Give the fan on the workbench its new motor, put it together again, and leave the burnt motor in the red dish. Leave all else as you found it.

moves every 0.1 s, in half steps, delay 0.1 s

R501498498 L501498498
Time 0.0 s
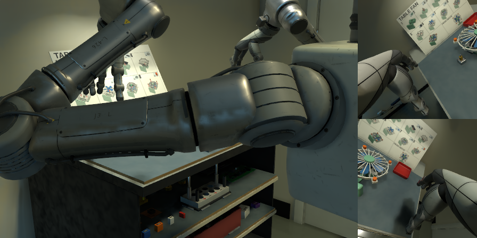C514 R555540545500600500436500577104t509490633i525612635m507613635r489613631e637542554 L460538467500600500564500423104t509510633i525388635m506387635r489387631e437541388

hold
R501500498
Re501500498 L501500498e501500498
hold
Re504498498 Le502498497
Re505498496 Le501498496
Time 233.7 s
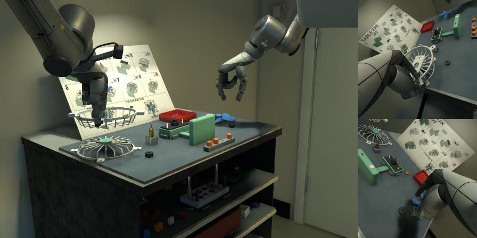C514 R543558548500600500407500536017t515528634i517575635m507547580r489543571e629447555 L452553461500600501500501400007t516467634i517434635m507452567r489453560e437445374

L448498442t502480493
L470498464t502480493
Lt502480494
L500498497t502480494
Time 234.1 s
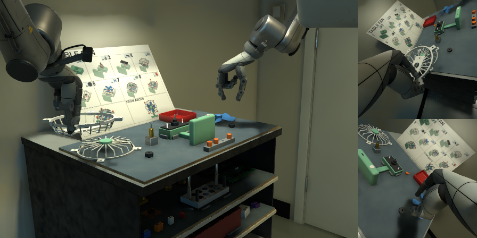C514 R543558548500600500407500536017t515528634i517575635m507547580r489543571e629447555 L442553450500600500500500400007t516467634i517434635m507452567r489453560e440445360

L502498501499500502500t502480494
L503498500t502480494
Lt502480494
Lt502480493
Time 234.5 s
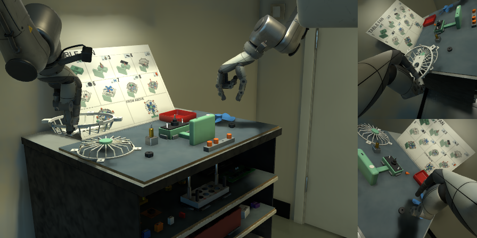C514 R543558548500600500407500536017t515528634i517575635m507547580r489543571e629447555 L442553450500600500500500400008t516467634i517434635m507452567r489453560e440444361

Lt502479493
Lt502479494
L503498502t502480494
Lt502480494
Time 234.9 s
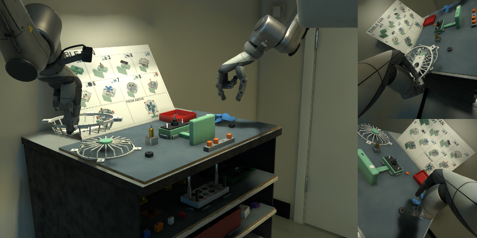C514 R543558548500600500407500536017t515528634i517575635m507547580r489543571e629447555 L442553450500600500500500400007t516467634i517434635m507452567r489453560e440444361

Lt502480493
Lt502480493
Lt502480493
Lt502480494
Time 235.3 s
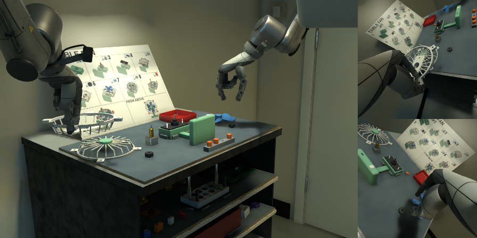C514 R543558548500600500407500536017t515528634i517575635m507547580r489543571e629447555 L443553450500600500500500400007t516467634i517434635m507452567r489453560e440444361

Rt499496500i499505501 Lt502480494
Rt497485502i499517502 Lt502480494
Rt495472501i499529501 Lt502480493
Rt495469498i500530497 Lt502480493
Rt497478497i501519497 Lt502480493
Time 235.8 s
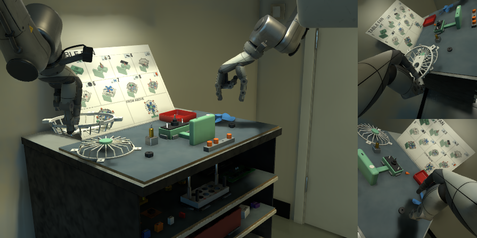C514 R543558548500600500407500536041t512512636i515593638m507547580r489543571e629447555 L443553450500600500500500400007t516467634i517434635m507452567r489453560e440444361

Ri501508498 Lt502480494
Rt499496499 Lt502480494
Lt502480494
R498498499500498500500t500503500i500498500 Lt502480494
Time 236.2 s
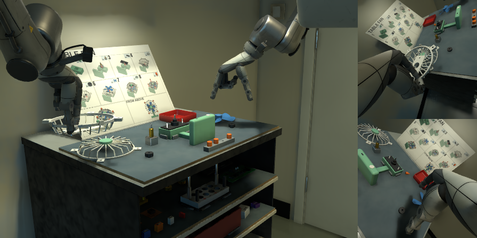C514 R543558548500600500407500536073t509491633i516612634m507547580r489543571e629447555 L443553450500600500500500400007t516467634i517434635m507452567r489453560e440444361

R482490497507490501500t501507501i500495501 Lt502480494
R464482495516480499500t502509501i500493501 Lt502480494
R442484493523472500500t502510500i500493499 L503498500t502480493
R425492490528468499500t502510500 Lt502479493
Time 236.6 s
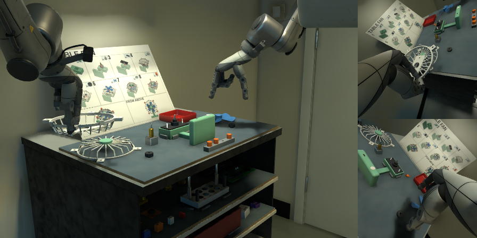C514 R539556548500600506404498529062t510497634i516602637m507547580r489543571e625446556 L443553450500600500500500400007t516467634i517434635m507452567r489453560e440444361

R403498488531464499500t502509497i500497498e393498491 Lt502480493
R387500489531462499500t502509494i500496499e378504481 Lt502480494
R383508488533460500500t503509491i500492496e384518476 Lt502480494
R393522488532462502500t503510491i500490493e395532472 Lt502480494
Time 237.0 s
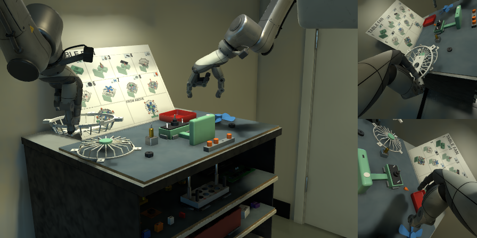C514 R519556547497596527400496502046t512510631i516597635m507547580r489543571e604445554 L443553450500600500500500400007t516467634i517434635m507452567r489453560e440444361

R425556490527466501500t502510494i500490490e423566476 Lt502480493
R459584494524470501500t502509497i500491492 Lt502480493
R487582497517478501500t501506499i500491495 Lt502480493
R500562500510488500500i501491499 Lt502480494
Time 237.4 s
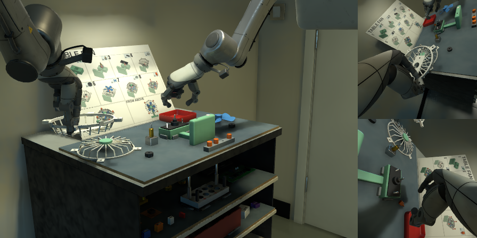C514 R501564546489590543402499479028t515521623i517584626m507547580r489543571e587457549 L442553450500600500500500400007t516467634i517434635m507452567r489453560e440444361

R506534499504494501500i500495500 Lt502480494
Rt500502500i500495500 Lt502480494
Rt501503500i501496500 Lt502480494
Rt500497500i501495500 Lt502480494
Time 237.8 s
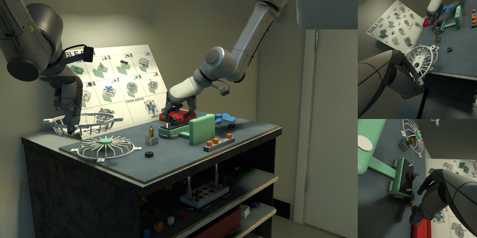C514 R500575546485587548405500470019t516526622i517575624m507547580r489543571e587466548 L443553450500600500500500400007t516467634i517434635m507452567r489453560e440444361

R503500500t500501499i501494498m500500498r500500499 Lt502480494
Rt501503500i500499500m500501500r500500501 Lt502479493
R502506504t500503500i500499500m500501500r500500501 Lt502479493
R499516507t500504499i500497499m500500499r500500499 Lt502480493
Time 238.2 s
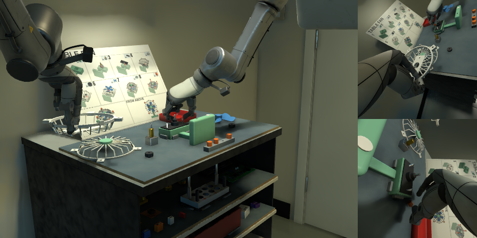C514 R500575546485587547405500470015t516527622i518569623m507547579r489543571e587466548 L443553450500600500500500400007t516467634i517434635m507452567r489453560e440444361

R499524512t500501500i499501500m500500501r500500499 Lt502480493
R496526515t500502501r500501500 Lt502480494
R497522513t500501501r500500501 Lt502480494
R500518510i500501500e501526493 Lt502480494
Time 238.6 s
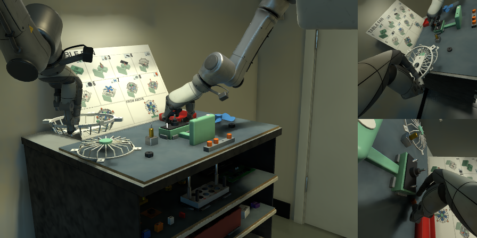C514 R499580549486587547405500470013t516530622i518570623m507547580r489543571e588472547 L443553450500600500500500400007t516467634i517434635m507452567r489453560e440444361

R501510506e495516494 Lt502480494
Re498510496 Lt502480493
Lt502480493
Ri500500501 Lt502480494
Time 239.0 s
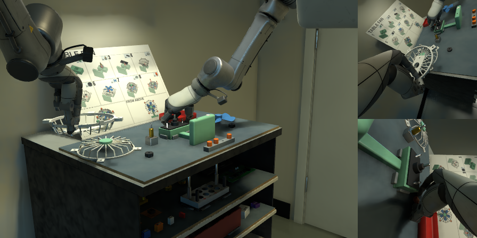C514 R499583550485587547405500470012t516531622i518571623m507547580r489543571e588475546 L443553450500600500500500400007t516467634i517434635m507452567r489453560e440444361

Lt502480494
Rt500504500i500498501 Lt502480494
Rt501505500i501496500 Lt502480494
Rt501505500i501495500 Lt502480493
Rt501505500 Lt502479493
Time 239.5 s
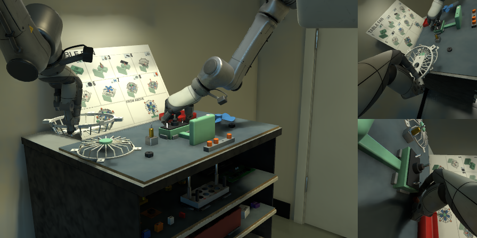C514 R498583550485587547405500470010t517532622i518570624m507547580r489543571e588475546 L443553450500600500500500400007t516467634i517434635m507452567r489453560e440444361

Rt501505500i501495500 Lt502479494
Rt501505500i501494500 Lt502480494
Rt501505500 Lt502480494
Rt501505500i501494499 Lt502480493
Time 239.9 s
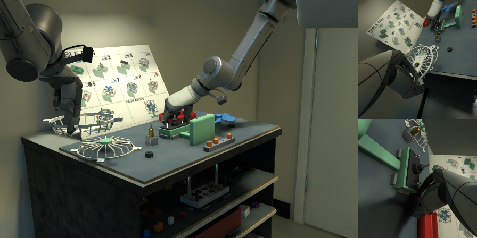C514 R498583550485587547405500470002t518540622i518568624m507547580r489543571e588475546 L443553450500600500500500400007t516467634i517434635m507452567r489453560e440444361

Rt500501499i500497498 Lt502480493
Rt500503498i501494497m500500498r500500499 Lt502480493
Rt500506497i501491496m500500496r500500497 Lt502480494
Rt500507498 Lt502480494
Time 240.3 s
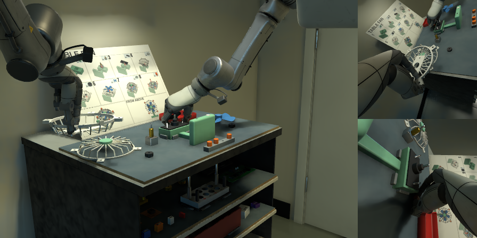C514 R498583550485587547405500470000t518541622i518568624m507547580r489543571e589475546 L443553450500600500500500400007t516467634i517434635m507452567r489453560e439444361

R506496499t500506498m500500497r500500497 Lt502480494
R506490499t500506498i501493498m500500497r500500497 Lt502479493
R503484500502502501500t500506498i501495499m500500497r500500497 Lt502479493i503520493
R504480495t500504498i500497499m500500497r500500497 Lt502480493
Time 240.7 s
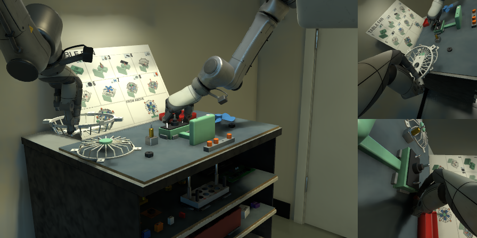C514 R499582550485587547405500470000t518541622i518566623m507548575r489544567e589474547 L443553450500600500500500400007t516467634i517434635m507452567r489453560e439444361

R505476491500500500500t500503499m500500497r500501497 Lt502480493
R505476491 Lt502480493
R506482492m500500499r500501500 Lt502481494i504522492
R504490495m500500501 Lt501481494
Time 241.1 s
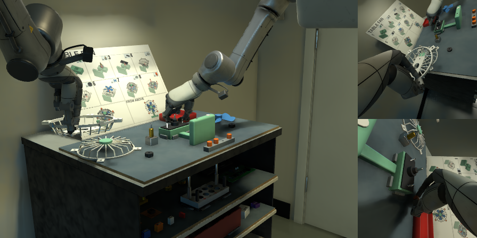C514 R499578549485587548404500471000t518541622i518566624m507548572r489544564e588470547 L443553450500600500500500400007t516466634i517434636m507452567r489453560e440444361

Lt501481494
Lt501481494
Lt501481494
Lt502481494i503521492
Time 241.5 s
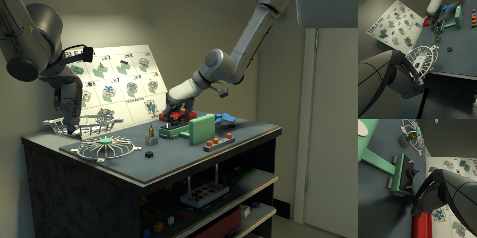C514 R499577548485587548404500471000t518541623i518566624m507547572r489545564e588468548 L443553450500600500500500400007t516466634i517434636m507452567r489453560e440444361

Lt502481494
R504498501 Lt502481494
Lt502481494
Lt502481494
Lt502481494
Lt502481494
R503494500 Lt502481494
R503480500496502502500t500504498 Lt502481494
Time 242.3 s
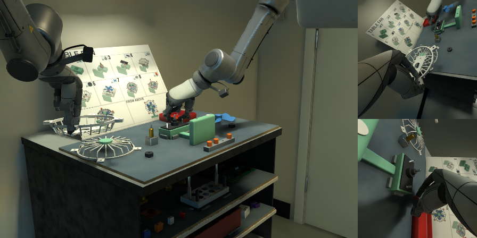C514 R499577549485587548404500471000t518541623i518566624m507547572r489545564e588468548 L443553450500600500500500400007t516466634i517434636m507452567r489453560e440444361

R503462500491506505500t500504498 Lt502481494
R504442498483514509500t500504498e525472514 Lt502481494
R508428496475522513500t500504498e539466518 Lt502481494
R515426487468526518500t500505498e555478520 Lt502481494
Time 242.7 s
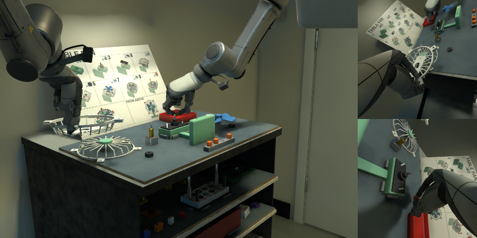C514 R500570548485589543403495476000t518541622i518566624m507547572r489545564e592464550 L443553450500600500500500400007t516466634i517434636m507452567r489453560e440444361

R527436475463530522500t500505498i501496499m500500499r500500499 Lt502481494
R538460461457534523500t500506498i501495499m500500498r500501498 Lt502481494
R545482449454536523500t500507497i501494498m500501497 L503496500t502481494
R550498442453536525500t500508497i501493497r500501498e590580498 Lt502481494
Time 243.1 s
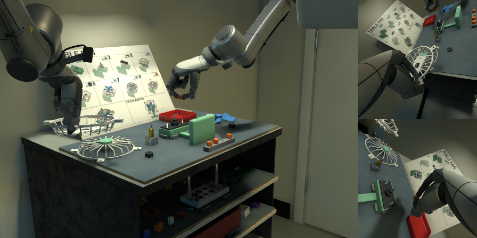C514 R504557542478595522403477501000t518541622i519566624m507548571r489545563e606462554 L443553450500600500500500400007t516466634i517434636m507452567r489453560e440444361

R551502441452538526500t500509497m500501498r500501498e591588490 Lt502481494
R552504439451540528500t500509497e593592481 Lt502481494
R552504439450542529500t500509497m500500499e590596471 Lt502481494
R555504439450542529500t500508497m500500499e588596462 Lt502481494
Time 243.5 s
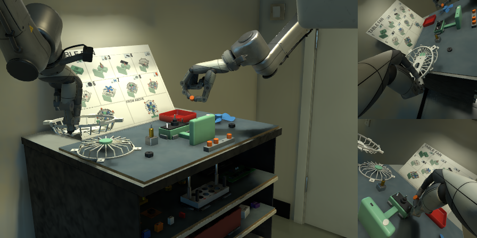C514 R513556529463593497413467538000t518541622i518566624m507549569r489547561e625478552 L443553450500600500500500400007t516466634i517434636m507452567r489453560e440444361

R553506438451540528500t500508496e581592454 Lt502481494
R552506436454538527500t500508496e574590446 Lt502481494
R550508435455536526500t500508496e569588440 Lt502481494
R548520438459534524500t500508497e567594426 Lt502481494
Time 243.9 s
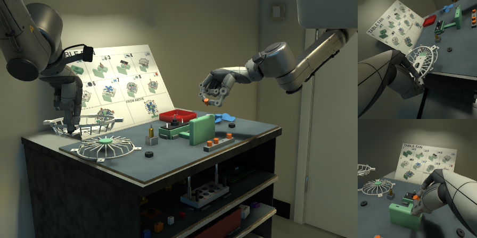C514 R523557515442579480436472572000t518541622i518566624m507549568r489547561e643496543 L443553450500600500500500400007t516466634i517434636m507452567r489453560e440444361

R543536445460532522500t500508497e571604405 Lt502481494
R532556459464528520500t500509497e565608386 Lt502481494
R521572476471526518500t500509496e553600379 Lt502481494
R513572490481518511500t500508496e535578396 Lt502481494
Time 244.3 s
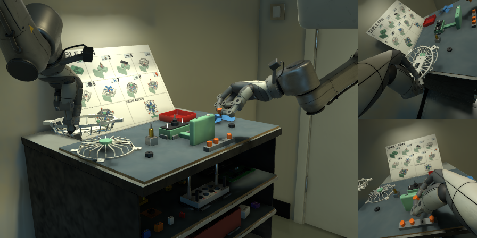C514 R530563504426562474458488590000t518541622i518566623m507549568r489547561e657517525 L443553450500600500500500400007t516466634i517434636m507452567r489453560e440444361

R506560495489510507500t500508496e520556419 Lt502481494
R503534500t500507497i501495499e508530453 Lt502481494
R503512500t500508496i501494498 Lt502481494
Rt500506497i501496499 Lt502481494
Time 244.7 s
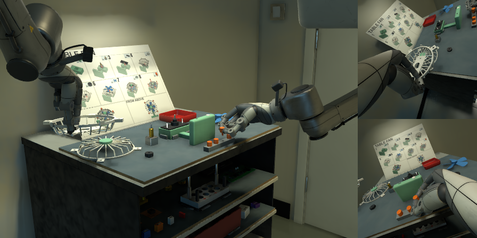C514 R531574503420555475467494594000t518541622i519566624m507549568r489547561e662529508 L443553450500600500500500400007t516466634i517434636m507452567r489453560e439444361

Rt500504498i500497499m500500501r500499501 Lt502481494
Rt500504498m500499503r500499502 Lt502481494
R504504498496500502500t500504498e502506491 Lt502481494i503522492
R504508498493500502500t500504498m500499503r500499502e507512478 Lt502481494
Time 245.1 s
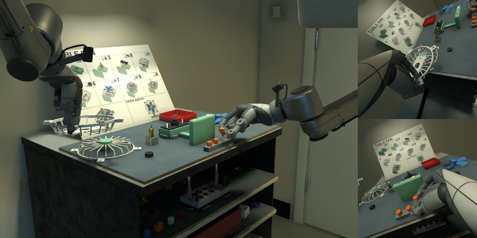C514 R532575503420555475467494594000t518541622i518566624m507548569r489546562e662529507 L443553450500600500500500400007t516466634i517434636m507452567r489453560e439444361

R504508498492500504500e509514472
R504508498494500505500e509514472 Lt503481494
Lt502481494
Lt502481494
